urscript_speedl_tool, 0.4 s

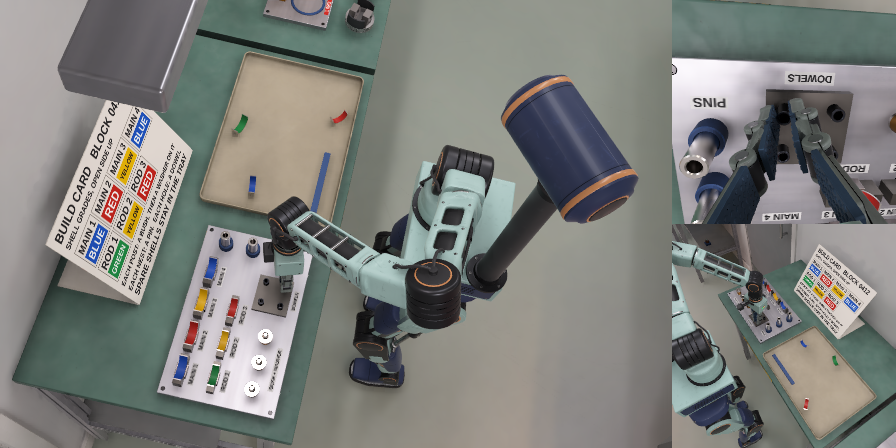R 43 1585 586, 1 99 -10, 12 -10 -99, 13. Base. Camera 1641, 9 90 42, 100 -10 0

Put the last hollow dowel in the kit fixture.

speedl(in_tool([0.000, 0.010, 0.009, 0.24, -0.01, 0.00]), a=5)
rq_move(255)
set_base([0.000, 0.000, 0.000])
